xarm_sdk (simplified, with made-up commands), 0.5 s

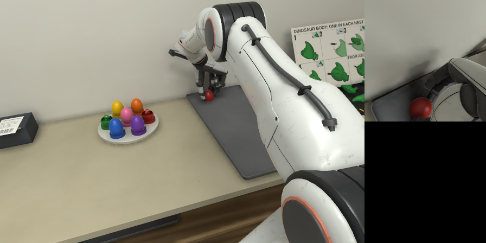R 774 -427 31, 0 0 -100, 17 -99 0, 38, tips 21 36 177, 34 94 178, 9 95 178, -14 58 84, -30 58 75. Base. Camera 42 215 521, 70 -47 -55, -59 -81 -6
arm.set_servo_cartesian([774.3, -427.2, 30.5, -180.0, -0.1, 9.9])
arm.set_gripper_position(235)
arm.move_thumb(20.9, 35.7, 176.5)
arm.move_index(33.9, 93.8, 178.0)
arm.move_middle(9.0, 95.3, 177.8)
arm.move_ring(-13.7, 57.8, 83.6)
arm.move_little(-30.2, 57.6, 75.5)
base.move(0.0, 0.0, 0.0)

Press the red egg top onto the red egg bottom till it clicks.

arm.set_servo_cartesian([776.4, -394.0, 90.2, -180.0, -0.1, 17.7])
arm.set_gripper_position(140)
arm.move_thumb(22.0, 48.2, 174.0)
arm.move_index(32.7, 86.2, 176.1)
arm.move_middle(8.9, 89.9, 176.3)
arm.move_ring(-14.3, 60.4, 79.9)
arm.move_little(-30.7, 59.5, 72.4)
